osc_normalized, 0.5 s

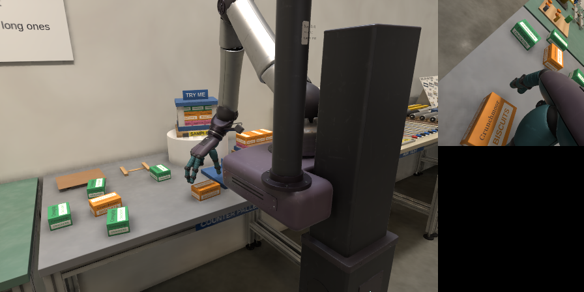R 405 79 896, 0 1 -100, -8 100 1, 96, tips 15 -12 123, 24 106 124, 6 107 125, -10 40 66, -21 39 59. Base. Camera -392 490 1275, 82 -49 -29, -52 -86 -3

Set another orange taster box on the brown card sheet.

[0.004, 0.001, -0.163, -0.015, 0.005, 0.000, -1.00, 0.000, 0.000, 0.000, 0.000, 0.000, 0.000, 0.000, 0.000, 0.000, 0.000, 0.000, 0.000, 0.000, 0.000, 0.000, 0.000, 0.000, 0.000]
